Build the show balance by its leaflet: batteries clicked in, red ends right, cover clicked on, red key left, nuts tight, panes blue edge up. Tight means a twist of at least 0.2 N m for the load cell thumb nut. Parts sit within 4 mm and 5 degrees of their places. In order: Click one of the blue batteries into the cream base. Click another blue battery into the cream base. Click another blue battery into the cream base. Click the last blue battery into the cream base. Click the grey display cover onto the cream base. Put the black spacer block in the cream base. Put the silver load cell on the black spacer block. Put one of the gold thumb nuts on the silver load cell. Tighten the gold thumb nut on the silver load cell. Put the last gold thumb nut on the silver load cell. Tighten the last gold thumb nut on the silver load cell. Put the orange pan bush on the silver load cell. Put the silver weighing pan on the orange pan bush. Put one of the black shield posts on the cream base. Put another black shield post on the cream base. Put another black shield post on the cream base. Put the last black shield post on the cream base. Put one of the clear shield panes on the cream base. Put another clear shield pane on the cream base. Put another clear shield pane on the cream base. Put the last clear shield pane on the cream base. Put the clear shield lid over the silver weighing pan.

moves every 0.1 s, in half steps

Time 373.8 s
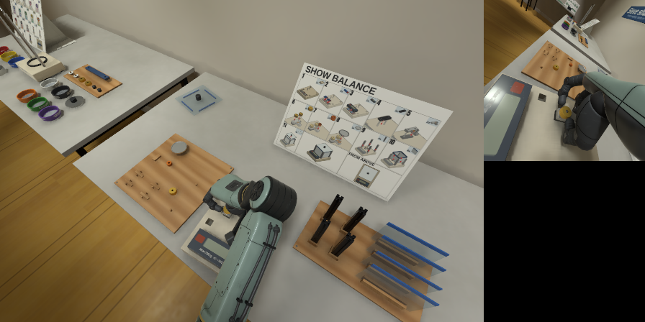C553 R488655324497600504432495573005t508538628i538571630m508553587r487550578e475623229

Rt505505500i496495499
Rt505503500
Rt505502499i496498498
Rt507502498i496498498
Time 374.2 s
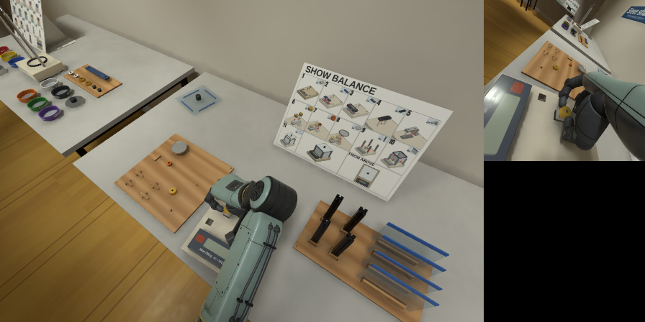C553 R488655324497600504432495573002t510540629i535570631m508553587r487550578e475623229

Rt508501498i495499498
Rt509502498i494499498
Rt509502498i493498498
Rt509502498i494496498
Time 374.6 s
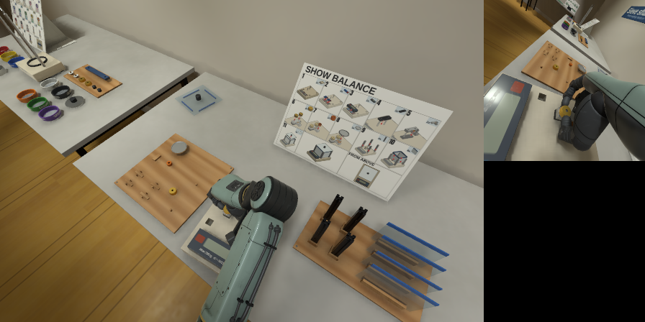C553 R488655324497600504432495573007t517538628i528575631m508553587r487550578e475623229

Rt508502498
Rt504498500i498499500
Rt502497500i499502500
Rt501496499i499504499
